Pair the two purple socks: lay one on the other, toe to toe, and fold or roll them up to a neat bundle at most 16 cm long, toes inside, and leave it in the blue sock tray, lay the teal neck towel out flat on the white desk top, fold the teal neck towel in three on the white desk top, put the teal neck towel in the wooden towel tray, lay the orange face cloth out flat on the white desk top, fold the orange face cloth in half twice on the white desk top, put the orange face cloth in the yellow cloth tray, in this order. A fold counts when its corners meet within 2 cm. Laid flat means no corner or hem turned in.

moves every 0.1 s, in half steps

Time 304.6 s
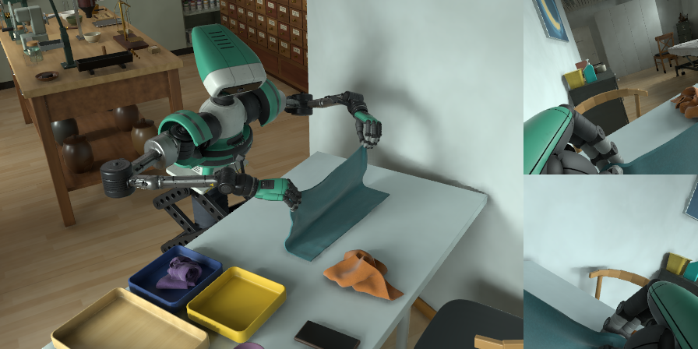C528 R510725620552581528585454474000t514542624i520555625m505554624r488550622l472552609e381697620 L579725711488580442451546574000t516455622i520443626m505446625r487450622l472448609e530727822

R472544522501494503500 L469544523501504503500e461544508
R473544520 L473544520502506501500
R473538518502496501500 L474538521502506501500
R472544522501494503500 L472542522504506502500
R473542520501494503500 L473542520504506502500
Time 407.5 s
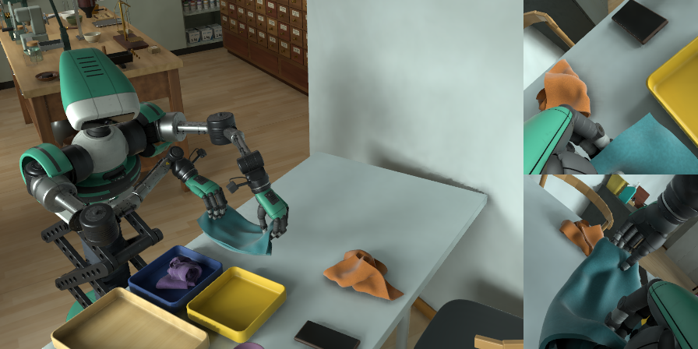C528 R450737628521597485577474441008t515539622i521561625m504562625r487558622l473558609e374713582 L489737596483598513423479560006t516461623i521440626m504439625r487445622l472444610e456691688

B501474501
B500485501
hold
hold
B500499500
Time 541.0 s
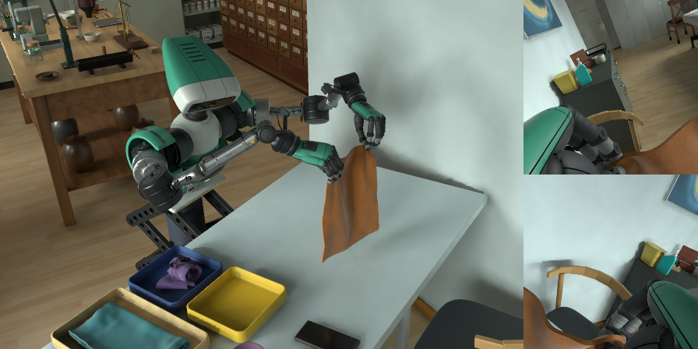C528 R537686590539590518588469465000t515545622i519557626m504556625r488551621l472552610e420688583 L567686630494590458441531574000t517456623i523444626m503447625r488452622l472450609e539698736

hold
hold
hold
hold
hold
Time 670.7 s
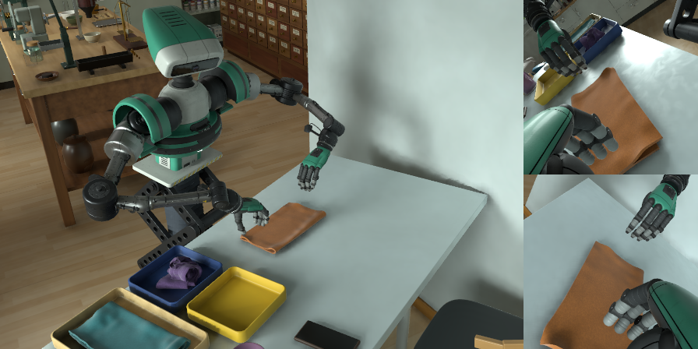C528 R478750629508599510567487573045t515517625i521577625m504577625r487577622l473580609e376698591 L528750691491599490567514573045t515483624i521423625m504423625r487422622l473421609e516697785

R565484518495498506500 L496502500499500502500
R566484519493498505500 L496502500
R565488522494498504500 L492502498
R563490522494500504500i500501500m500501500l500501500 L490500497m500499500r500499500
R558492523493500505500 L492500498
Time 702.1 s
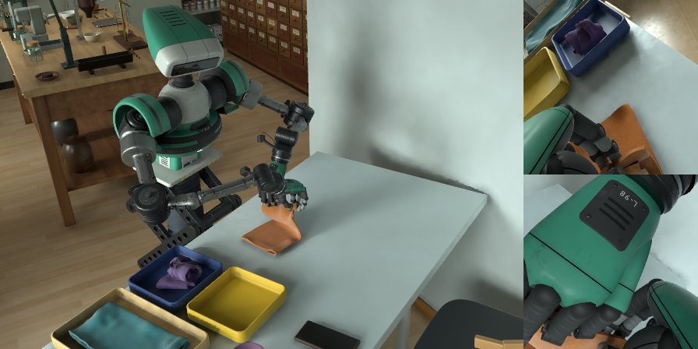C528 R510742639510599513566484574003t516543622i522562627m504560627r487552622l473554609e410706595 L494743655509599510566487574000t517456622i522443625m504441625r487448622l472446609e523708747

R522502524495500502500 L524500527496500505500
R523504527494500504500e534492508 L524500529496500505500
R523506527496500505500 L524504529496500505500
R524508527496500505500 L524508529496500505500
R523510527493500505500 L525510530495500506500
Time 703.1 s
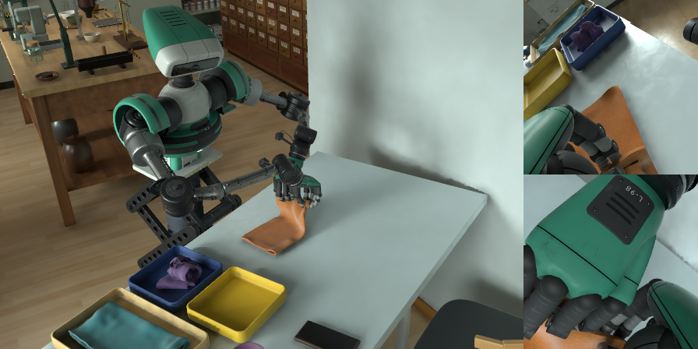C528 R521747652503600503566496575003t516543623i522562627m504560626r487552622l473554609e427705603 L506748668500600501567499574000t517456622i522443625m504441625r487447622l472446610e521706767

R519518520 L517518519498500504500
R517518519497500501500 L516518517
R515520519497500501500 L517518519496500503500
R514520518497500501500 L517518519
R515522516497500501500 L515520519
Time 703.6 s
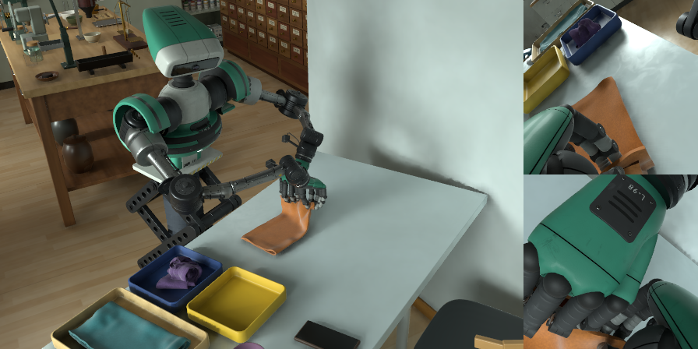C528 R525752656501600501566499575003t516542623i522562627m504560626r487552622l473554609e433707607 L510753673498600499567503574000t517456622i522443625m504441625r487447622l472446610e519705772

R514520513 L513520515
R510520512 L510518512499500502500
R506518510500500500500 L508516511
R506518510 L506516510
R507516508 L506514510
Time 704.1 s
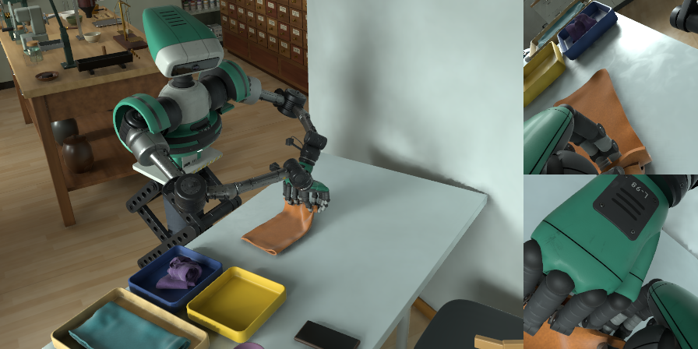C528 R528757659500600500566500575003t516542623i522562627m504560626r487552622l473554609e435708611 L513757676497600498567503574000t517456622i522443625m504441625r487447622l472446610e518706775

R508518506 L505514507
R506516505 L505512507
R505514504 L506512505
R501508503 L505508504
hold
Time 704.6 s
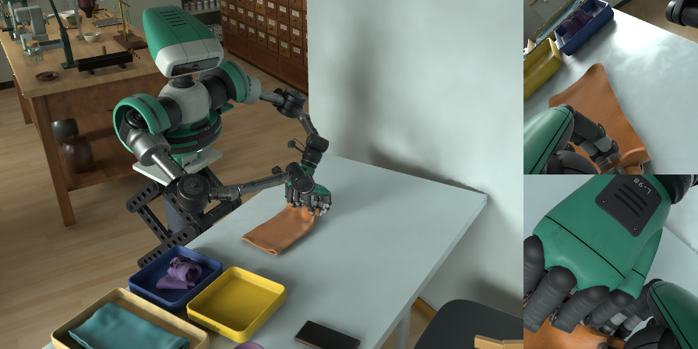C528 R529761661500600500566500575003t516542623i522562627m504560626r487552622l473554609e437709613 L515761678497600498567503574000t517456622i522443625m504441625r487447622l472446610e517706775

hold
hold
R496496498503500499500 L495496496502500496500
R494492495506500496500 L493492492503500493500
R492492494507500495500 L491490491506500492500
R491494491507500495500 L491490491508498493500
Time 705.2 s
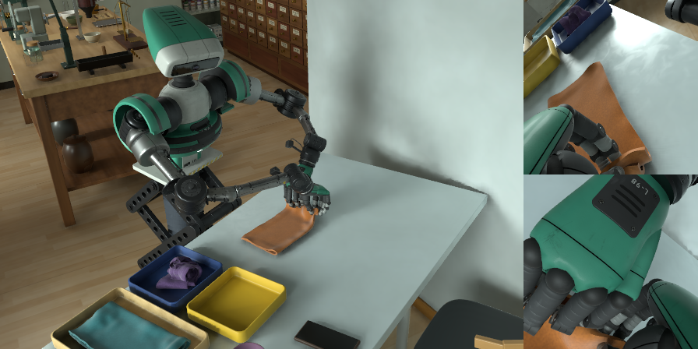C528 R529760660502600503566497575003t516542623i522562627m504560626r487552622l473554609e434710611 L514760677500600500567500574000t517456622i522443625m504441625r487448622l472446609e518706774

R492494494507500495500 L492490489507500495500
R491494491507500495500 L492490489505500494500
R493494492505500494500 L490492488505500494500
R491494491505500494500e483500485 L490492488505500494500e510496485
R491494491506500496500 L490490488504500495500
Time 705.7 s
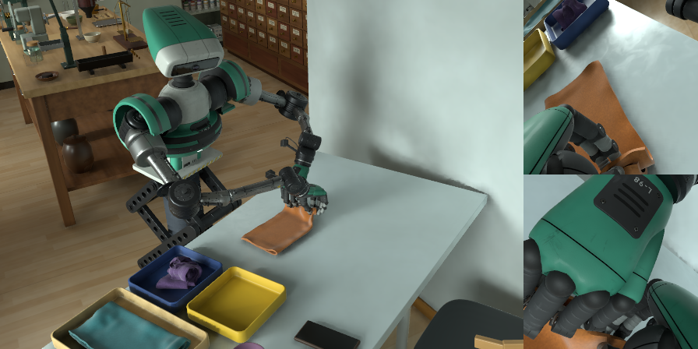C528 R527758658507599508566490574003t516543622i522562627m504560626r487552622l473554609e430712608 L512758675505600505566492575000t517456622i522443625m504441625r487448622l472446609e520706770

R489494490506500496500 L490490488504500495500
R491492491506500496500 L488492488504500497500
R491492491504500495500 L488492488504500497500
R490492488504500495500 L486492487504500495500
R490494488504500495500 L485490486504500495500
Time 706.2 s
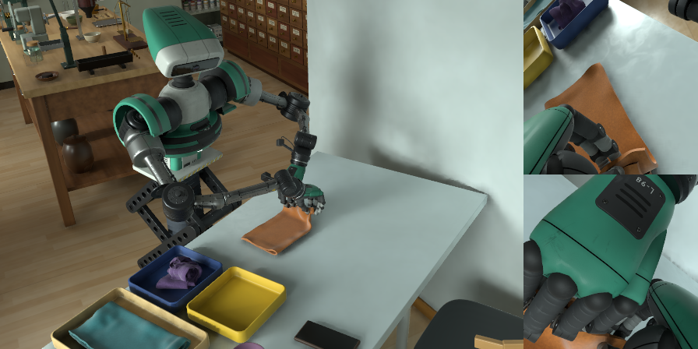C528 R524757656511599513566483574003t516543622i522562627m504560626r487552622l473554609e426712606 L509755671509599509566487574000t517456622i522443625m504441625r487448622l472446609e521706766

R488494488506500496500 L487492485504500497500
R490492488504500495500 L487490485504500497500
R488494488504500495500 L486492487
R490494488 L486492487502500496500
R493496492 L491496491501500498500
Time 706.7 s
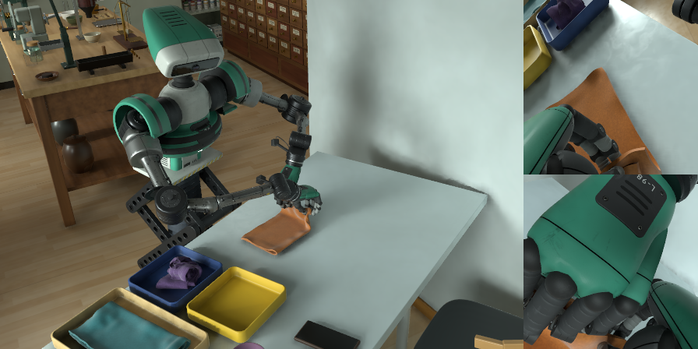C528 R522755653514598516565478573003t516543622i522562627m504561627r487552622l473554609e421713604 L506754668512599512565483574000t517456622i522443625m504441625r487448622l472446609e522707761

R497498496
hold
hold
R500500500501500498500
L498498499
R495498496503500499500 L494498495
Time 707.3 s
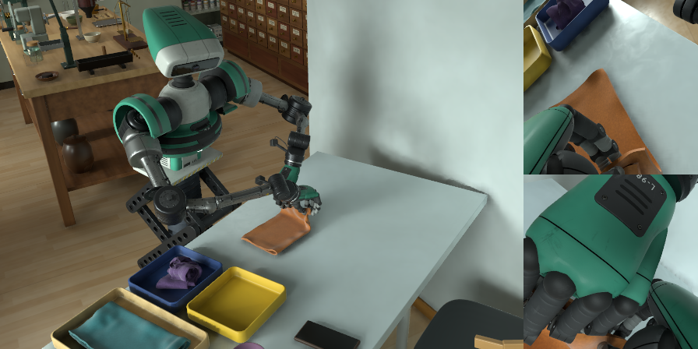C528 R522755653515597517565478573003t516543622i522562627m504561627r487552622l473554609e420713604 L505753667512598512565483574000t517456622i522443625m504441625r487448622l472446609e522707760

R491496491504500497500 L488496488502500501500
R488496488504500497500 L485496484
R488498488504500497500 L484494483503500499500
R489498486504500497500 L484494483
R489498486504500497500 L484494483
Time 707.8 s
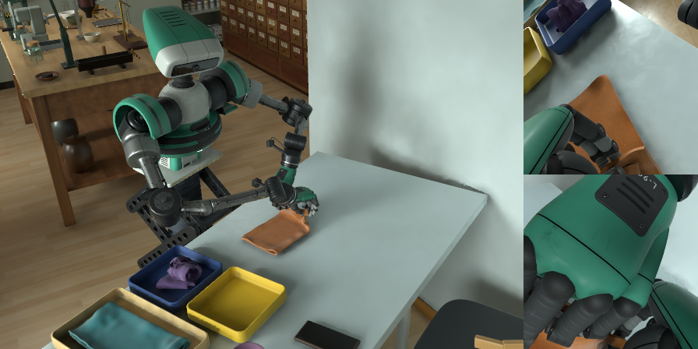C528 R519754650517597519565475572003t516543622i522562627m504561627r487552622l473554609e417714602 L502752664512598514565482573000t517456622i522443625m504441625r487448622l472446609e522709755

R487496485502500496500 L484496483
R485496484502500496500 L484496483
R485496486 L485498481
R485498486503500499500 L483498481
R485498484503500499500 L483496481
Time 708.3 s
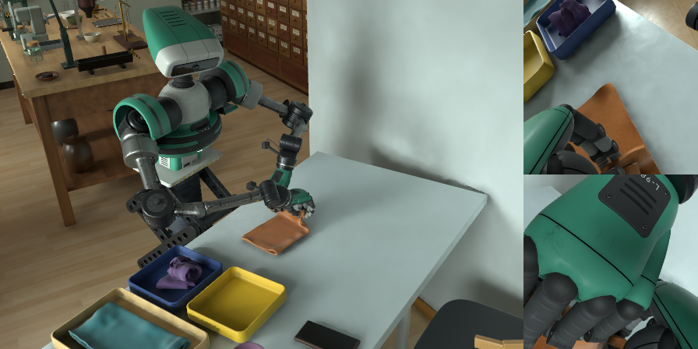C528 R516754646519596521564472572003t516543622i522562627m504561627r487552622l473554609e412714601 L498752659512598514565481573000t517456622i522443625m504441625r487448622l472446609e522710750

R485498484 L483494481
R485496484 L483496481
R484496483503498499500 L480498481
R483496481 L482496482
R483498481 L483496481
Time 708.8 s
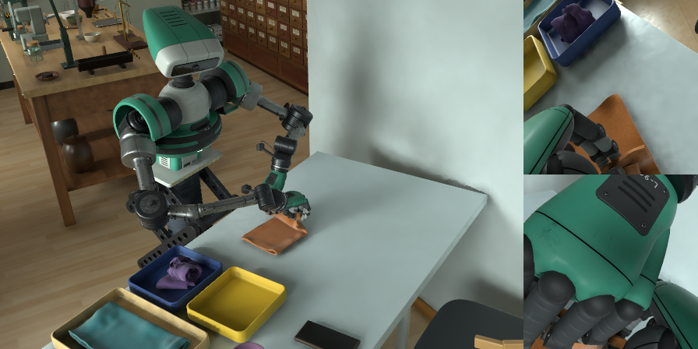C528 R512753642519596522563470572003t516543622i522562627m504561627r487552622l473554609e407714599 L494751655512598514565481573000t517456622i522443625m504441625r487448622l472446609e521711744

R482498482 L483496481
R481498484 L482498482
R486498489 L487498489
hold
hold
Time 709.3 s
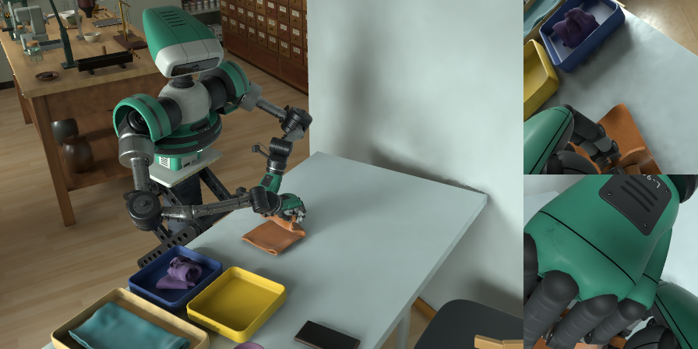C528 R508753639519596523563470572003t516543622i522562627m504561627r487552622l473554609e404714598 L490751651512598514565481573000t517456622i522443625m504441625r487448622l472446609e521712740

hold
hold
R496500494501502498500 L495500493
R491502487 L491500487500502500500
R488502483501502498500 L486500482
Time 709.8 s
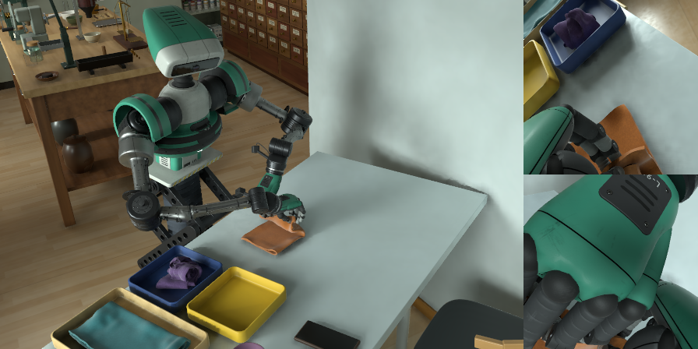C528 R508753637520595523564470571003t516543622i522562627m504561627r487552622l473554609e402714598 L490751650512598514566481573000t517456622i522443625m504441625r487448622l472446609e520712739

R488502483501502498500e484492492 L485502484497502501500
R487502485 L485502484497502501500
R489504486501502498500 L485502486497502501500
R488504488 L485502484497502501500
R488504488i498480492 L487504485
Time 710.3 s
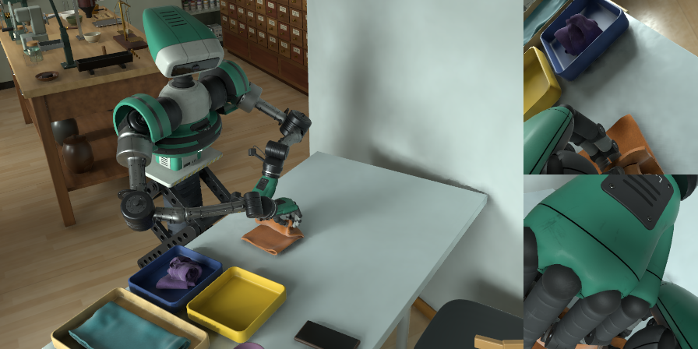C528 R505754634521595523564469570003t516543622i522562627m504561627r487552622l473554609e398713596 L486751646512599512567483572000t517456622i522443625m504441625r487448622l472446610e519713735

R488502488 L487502485498500504500
R491504487 L486502487
R491506487m501488495 L488504488497500501500
R490506488501500498500 L486506487497500501500
R489506490 L486506487
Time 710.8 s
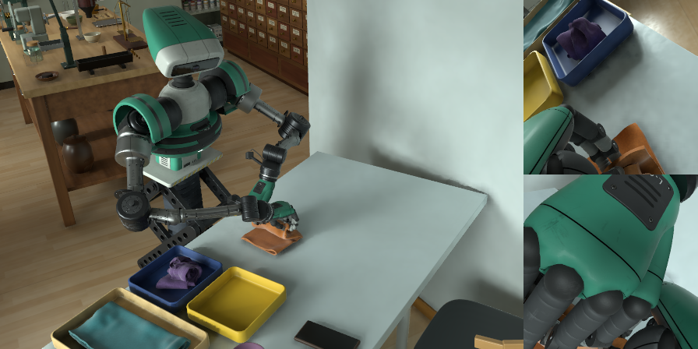C528 R502755631522595523564468570003t515544622i520562627m504561627r487552622l473554609e396712596 L483753642510599511567485573000t517456622i522443625m504441625r487448622l472446609e518714732

R489504490 L486506489496500503500
R491504491503502499500 L487508489
R492504494 L489508490
R495504496 L492504494
hold
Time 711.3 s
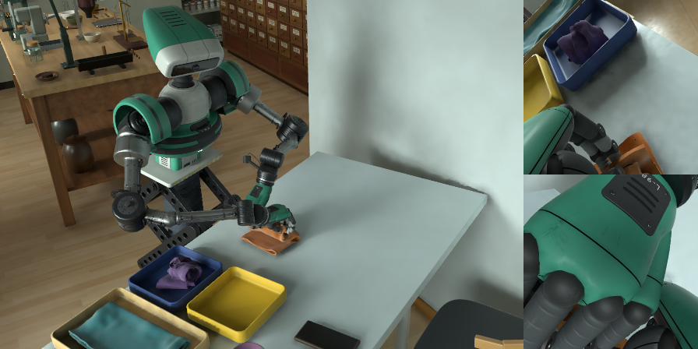C528 R500756629523594524565467569003t515544622i520562627m504561627r487552622l473554609e393713596 L480754639509599509567487573000t517456622i522443625m504441625r487448622l472446609e516716730

R500500500
hold
hold
R497500496497498501500 L495502497
R493502492 L490504493503500499500
R490502488496500503500 L488506492504500497500
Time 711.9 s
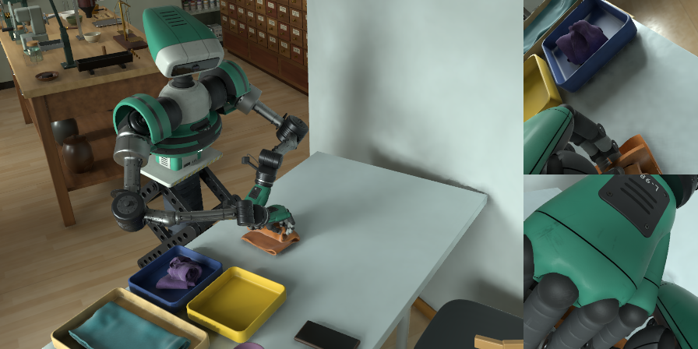C528 R500756628522595523564468570003t515543622i520562627m504561627r487552622l473554609e393712596 L480755639509599510567487573000t517456622i522443625m504441625r487448622l472446609e516716729

R489502490498500504500 L488506492504500497500
R491502491t503521490 L491506491504500497500
R492504489499500502500 L491506491504500497500
R492504489497500501500 L490504493504500497500
R491504491497500501500 L492506494
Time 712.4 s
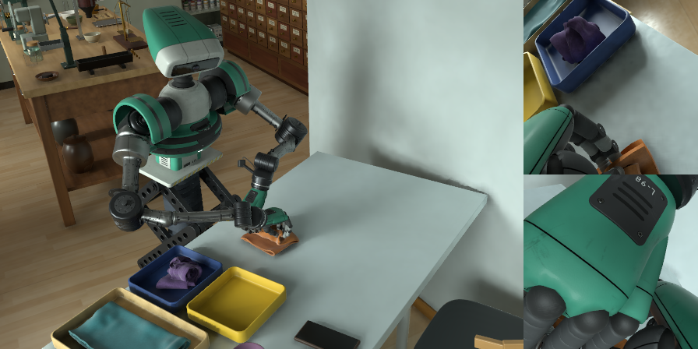C528 R497757625520596521565471571003t515543622i520562627m504561627r487552622l473554609e391711595 L477757637512598513567482572000t517456622i522443625m504441625r487448622l472446610e515716725

R492502494 L494506495502500496500
R492504494499500502500 L494506495502500496500
R495504493 L494504495
R495506493499500502500 L495504496503500499500
hold
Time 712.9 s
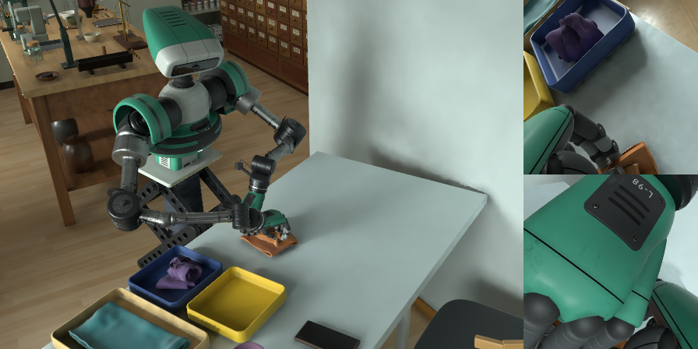C528 R495759624519596520565472571003t515543622i520562627m504561627r487552622l473554609e390711595 L476758636514598515567480572000t517456622i522443625m504441625r487448622l472446609e514716723

hold
hold
R497498501497500501500
R497498501496500503500t502514494i500484494m501491495r500502500l500502500
R497498501496500505500t500499499i501494497m500497497r500507500l499507500
R498498499497500505500t500492502i501497499m500498498r500508500l500506500
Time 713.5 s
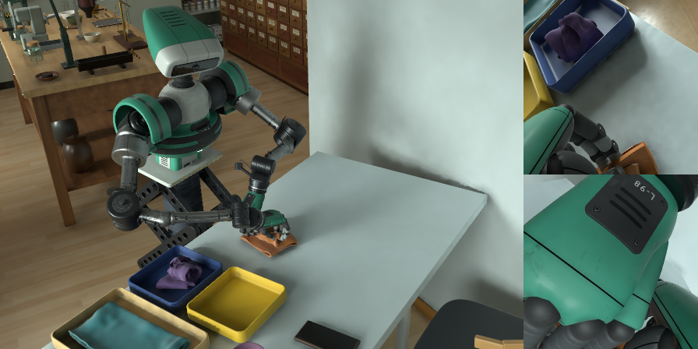C528 R495759623517597518566475571004t516542622i521562626m504561627r487554621l473556609e390710595 L476758636514598515567480572000t517456622i522443625m504441625r487448622l472446609e513716722

R496498498496500505500t499485502i500503499m500505499r500511500l500508500
R495498496496500503500t499490502i500500499m500502499r500505500
R495498496496500503500t500487501i500507499m500508500r500508500l500508500
R495496493496500503500t500497500i500502500m500501500r500502500l500504500
R495496493496500505500t500495500i500507500m500506500r500507500l500508500
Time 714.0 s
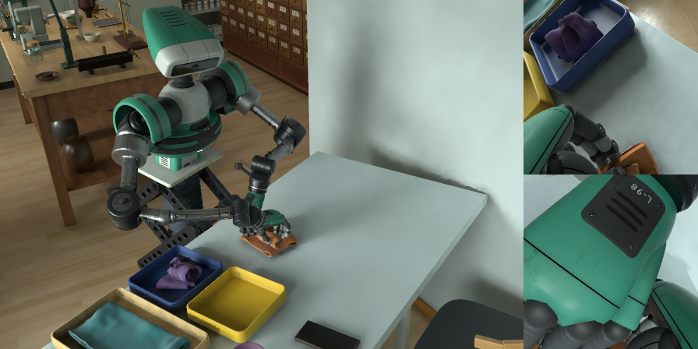C528 R494758622514598515566479572026t515525625i521566625m504566625r487566622l473567609e390709594 L476758636514598515567480572000t517456622i522443625m504441625r487448622l472446609e513716722

R495496493t500500499i500502500m500502500r500503500l500504500
R496494494496500503500t500494500i500507500m500508500r500508500l500508500
R497490496t500499500i500502500m500502500r500502500l500502500
R500486496t500494500i500506500m500507500r500506500l500506500
R500486496499500502500t500498500i500502500m500502500r500502500l500502500
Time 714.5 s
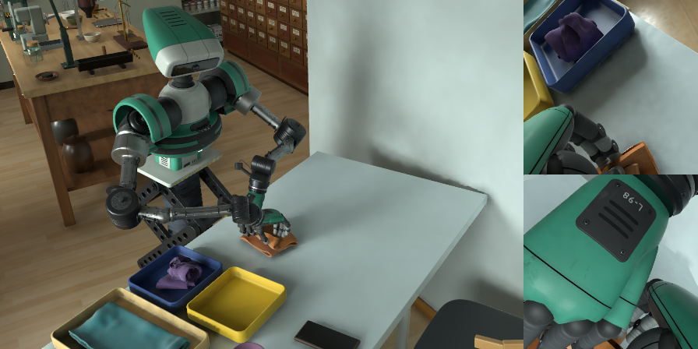C528 R493756621512598513567482572034t515522624i521572625m504572625r487572622l473574609e390708593 L476758636514598515567480572000t517456622i522443625m504441625r487448622l472446609e513716722

R498484495t500494500i500506500m500506500r500506500l500506500
R496480494
R494476488501500498500
R494470484504500497500i500501500
R491466478504500495500
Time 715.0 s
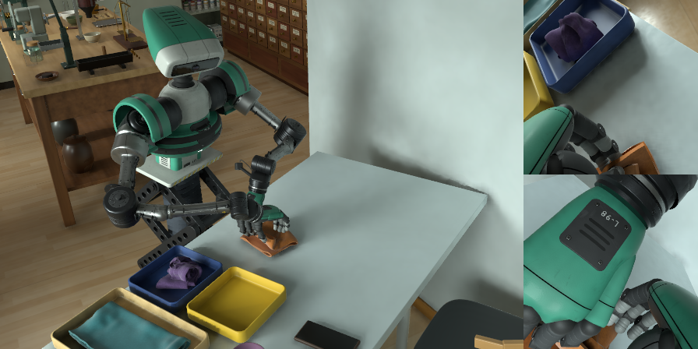C528 R492751618513598513567482572046t515517624i521577625m504577625r487578622l473580609e389706592 L476758636514598515567480572000t517456622i522443625m504441625r487448622l472446609e513716722

R487464472507500495500
R481470466
R479476465504500495500e478482494
R475484464
R471490464
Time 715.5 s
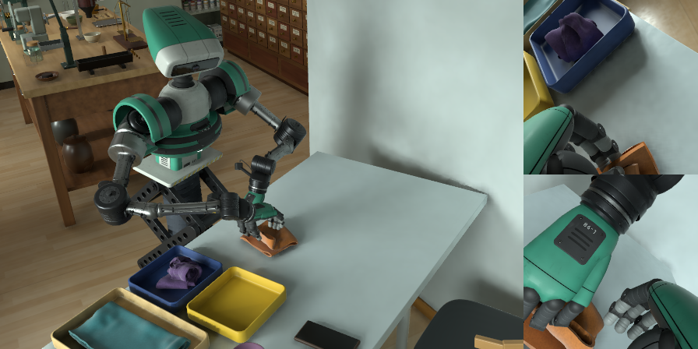C528 R488744610517597517566476571046t515516624i521577625m504578625r487578622l473580609e383702591 L476758636514598515567480572000t517456622i522443625m504441625r487448622l472446610e513716722

R463496462
R457498461502502501500
R452500461502504501500
R450498465
R452498470499504502500
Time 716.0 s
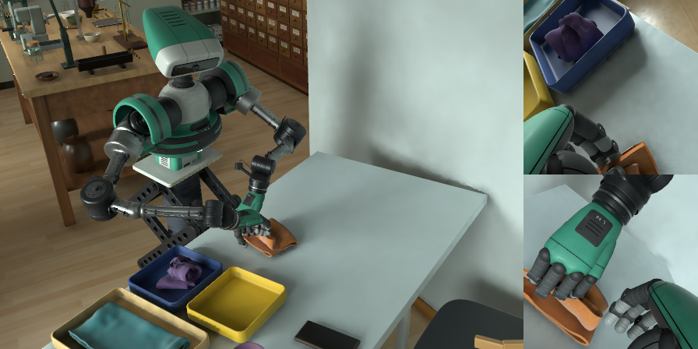C528 R477744601517597518567475570046t515516624i521577625m504578625r487578622l473580609e374698591 L476758636514598515567480572000t517456622i522443625m504441625r487448622l472446609e513716722

R455498478
R459500489
R460502496499502502500
R458508504499504502500
R455510509497504501500
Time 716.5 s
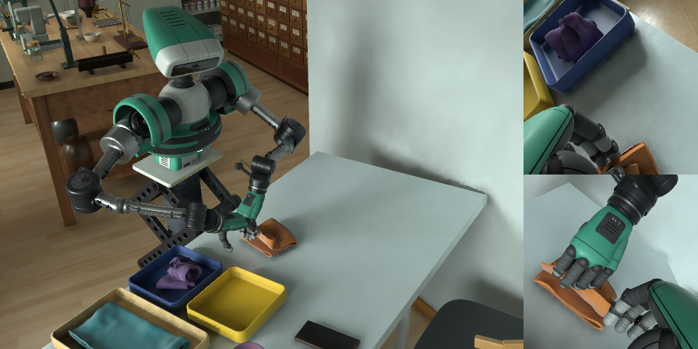C528 R466744598516597516569477568046t515516624i521577625m504578625r487578622l473580609e364691592 L476758636514598515567480572000t517456622i522443625m504441625r487448622l472446609e513716722

R455512516496504503500
R458512517
R472508513498502504500
R488504506
hold
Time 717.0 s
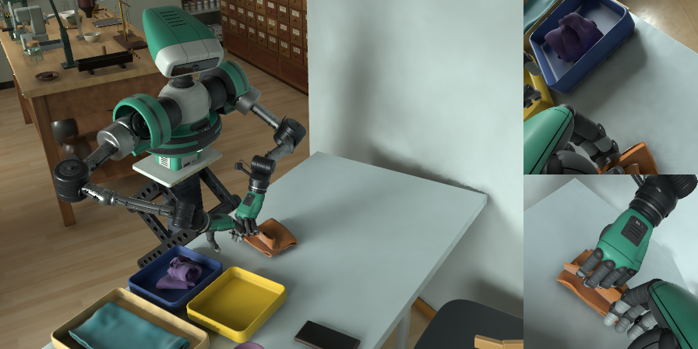C528 R458746601515598514571480567046t515516624i521577625m504578625r487578622l473580609e357683594 L476758636514598515567480572000t517456622i522443625m504441625r487448622l472446610e513716722

hold
hold
L498500499
L496500498t501482492i498514495m500509497
L495500497497502501500t501485494i499512496m500508497
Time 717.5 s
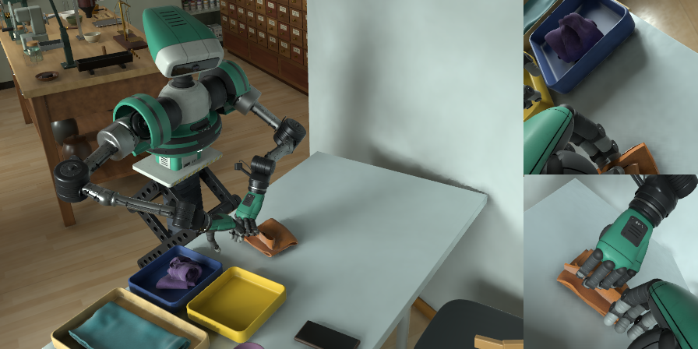C528 R458747601515598514571480567046t515516624i521577625m504578625r487578622l473580609e358684594 L476758635514598515567480572000t517457622i521443625m504441626r487448622l472446610e513716722

Lt500488495i499510496m500507497
L496500500496502503500t500491497i500508497m500506498
L496500500t500493498i499507498m500505498
L496500498496500503500t499496499i499506499m500504499r500499500l500499500
L497500496496500503500t499503501i500501500m500501499r500495500l500495500
